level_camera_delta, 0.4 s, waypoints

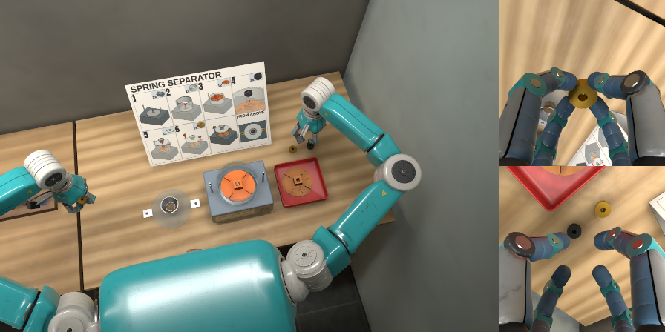R 173 1103 595, 0 100 -1, -32 1 95, 34, tips 0 -24 123, 24 0 123, 0 24 123, -24 0 123. L -471 1046 359, 0 100 0, -99 0 17, 20, tips 0 16 122, 15 0 122, 0 -17 122, -18 0 122. Base. Camera 1246, -1 92 40, 100 1 0

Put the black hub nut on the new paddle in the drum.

R526548523500499500501t500500500i500500500m500500500r500500500 L500500500500500500485t500484491i480498488m500523486r521498489 B500500500
